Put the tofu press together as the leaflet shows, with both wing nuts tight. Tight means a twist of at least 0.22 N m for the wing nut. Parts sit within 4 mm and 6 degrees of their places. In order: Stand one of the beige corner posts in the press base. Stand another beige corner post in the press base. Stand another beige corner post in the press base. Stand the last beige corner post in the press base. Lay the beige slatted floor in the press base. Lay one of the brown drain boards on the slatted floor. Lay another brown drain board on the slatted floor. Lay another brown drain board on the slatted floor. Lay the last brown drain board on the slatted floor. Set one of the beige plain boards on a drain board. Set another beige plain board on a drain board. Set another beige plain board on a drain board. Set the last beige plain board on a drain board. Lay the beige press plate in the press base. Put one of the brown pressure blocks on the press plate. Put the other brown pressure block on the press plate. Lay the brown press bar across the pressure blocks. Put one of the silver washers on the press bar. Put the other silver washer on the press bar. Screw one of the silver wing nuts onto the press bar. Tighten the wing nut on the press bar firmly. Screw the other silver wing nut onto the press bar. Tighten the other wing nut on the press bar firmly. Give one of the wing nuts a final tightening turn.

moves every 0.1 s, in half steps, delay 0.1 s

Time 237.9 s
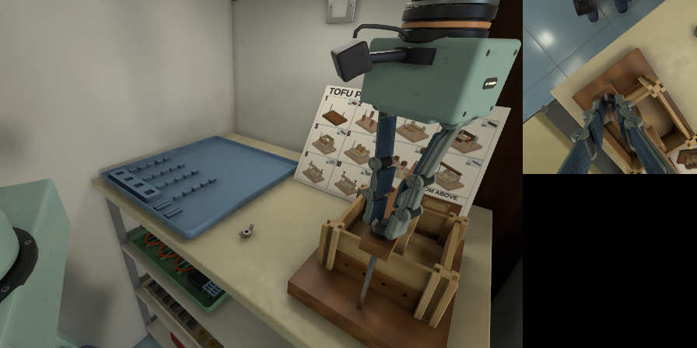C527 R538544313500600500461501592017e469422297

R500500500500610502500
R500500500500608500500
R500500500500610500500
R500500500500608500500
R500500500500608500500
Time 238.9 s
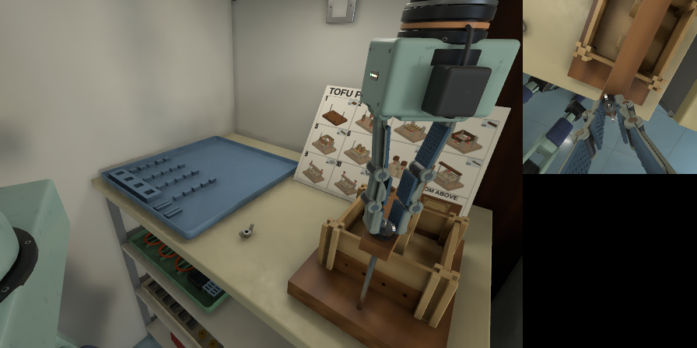C527 R539544312499600501599501487017e466423307

R500500500500610500500
R500500500500610500500e494512538
R500500500500610502500
R500500500500598502500
R500500500500556500500
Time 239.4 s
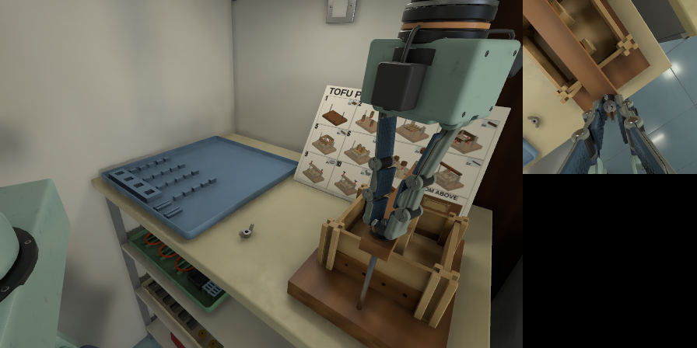C527 R538544312500600502539502408017e465426315

R500500500500518500500
hold
hold
R500500500500500500534
hold
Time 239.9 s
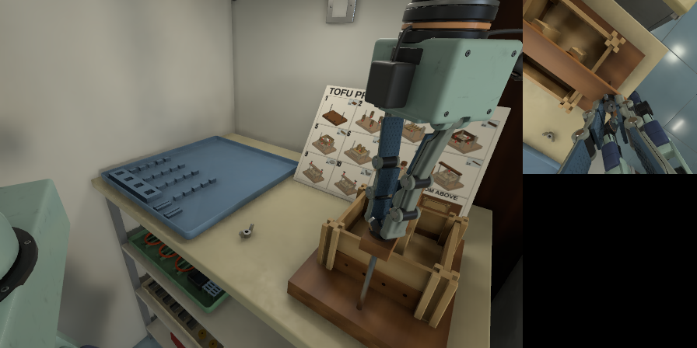C527 R538544312500600502524502403017e465427318

hold
hold
hold
hold
R500500500500488500500
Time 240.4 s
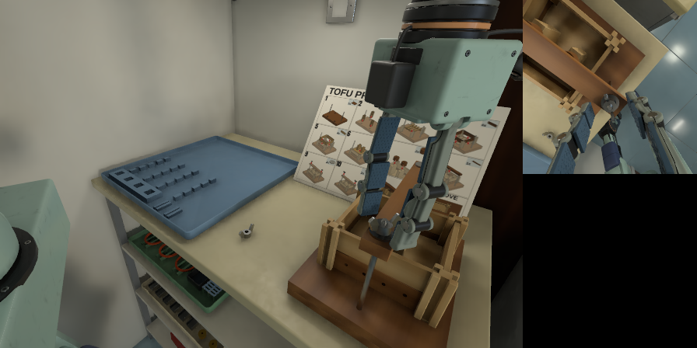C527 R538544312500600502524502403051e465427318

R500500500500448500500
R500500500500410500500
R500500500500394498500
R500498500500392498500
R500498500500390500500
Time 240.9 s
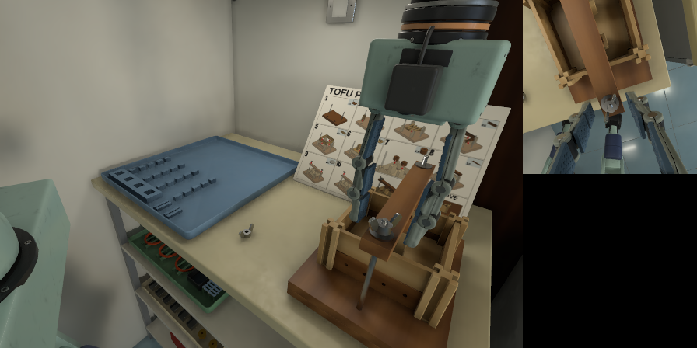C527 R538544312500600501580501440051e465425312

R500500500500390500500
R500500500500392500500
R500500500500392500500
R500500500500392500500
R502500500500390498500
